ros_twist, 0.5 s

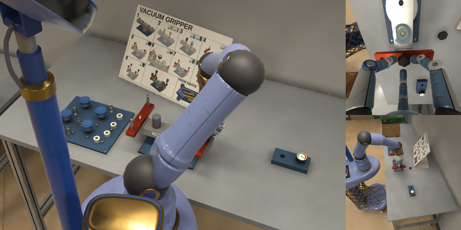R 410 -123 144, 0 1 -100, 67 -75 -1, 33, tips 0 -24 147, 21 12 147, -21 12 147. Base. Camera -602 -137 1145, 73 9 -68, 13 -99 1

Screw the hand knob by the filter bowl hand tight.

twist: {linear: {x: 0.000, y: 0.000, z: -0.002}, angular: {x: 0.00, y: -0.01, z: 2.02}}
gripper: {position: 0.032}
thumb: {thumb_x: 0.000, thumb_y: 0.000, thumb_z: 0.000}
index: {index_x: 0.000, index_y: 0.000, index_z: 0.000}
middle: {middle_x: 0.000, middle_y: 0.000, middle_z: 0.000}
cmd_vel: {linear: {x: 0.000, y: 0.000}, angular: {z: 0.000}}
